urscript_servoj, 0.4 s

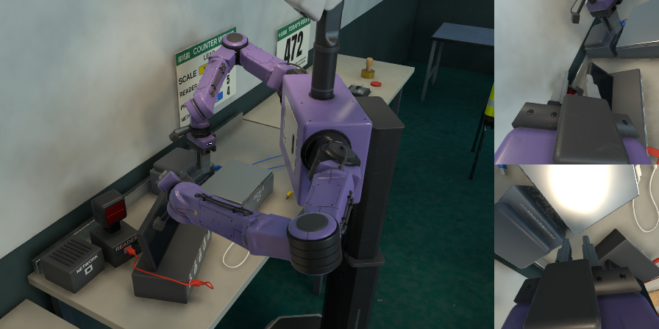R joints 113 55 62 131 -60 -89 -114, 376 -170 174, 0 0 -100, -53 85 1, 24. L joints 106 74 64 125 -15 -29 -123, 460 93 296, 25 -92 -31, -64 8 -76, 32. Torso joints 845. Base. Camera 362 1162 992, -8 -85 -52, -100 9 1
servoj([1.9646, 0.9608, 1.0775, 2.2800, -1.0457, -1.5474, -1.9963]) # right
rq_move(189) # right
servoj([1.8447, 1.2895, 1.1240, 2.1788, -0.2537, -0.4988, -2.1510]) # left
rq_move(168) # left
set_torso([0.845])
set_base([0.000, 0.000, 0.0000])

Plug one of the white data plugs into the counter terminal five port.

servoj([1.9653, 0.9774, 1.0738, 2.2995, -1.0562, -1.5531, -2.0382]) # right
servoj([1.8292, 1.2959, 1.1356, 2.1853, -0.2364, -0.4974, -2.1776]) # left
set_base([0.000, 0.000, 0.0004])
